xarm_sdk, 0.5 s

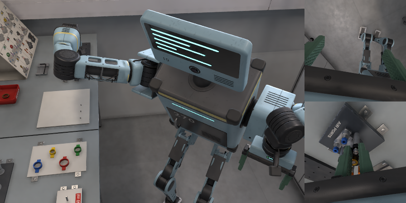R 42 -744 87, -7 -20 -98, 99 7 -9, 14. L 319 292 244, 0 0 -100, 0 -100 0, 110. Base. Camera 909 260 951, -65 -38 -66, -53 85 3
right.set_servo_cartesian([42.5, -744.2, 86.9, -174.8, 11.0, 95.2])
right.set_gripper_position(106)
left.set_servo_cartesian([318.6, 291.9, 244.2, 180.0, -0.1, 0.0])
left.set_gripper_position(850)
base.move(0.0, 0.0, 0.0)

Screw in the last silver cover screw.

right.set_servo_cartesian([42.4, -744.6, 87.2, -175.7, 11.3, 89.6])
right.set_gripper_position(0)
left.set_servo_cartesian([318.7, 291.8, 244.0, 180.0, 0.0, 0.0])
base.move(0.0, 0.1, 0.0)
